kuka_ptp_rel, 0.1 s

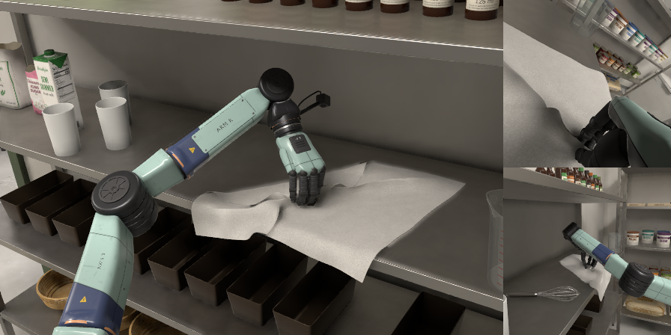R joints 108 -67 82 46 37 112 82, 500 355 16, 0 -2 -100, 25 -97 2, 1, tips 14 29 123, 21 44 123, 4 44 123, -13 47 121, -27 49 109. Camera 245 -662 640, 12 88 -46, 98 -17 -8

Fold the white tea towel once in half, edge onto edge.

PTP_REL {A1 0.31, A2 0.48, A3 -0.01, A4 -1.52, A5 -0.40, A6 0.46, A7 -1.28}
GRIP(0.0)
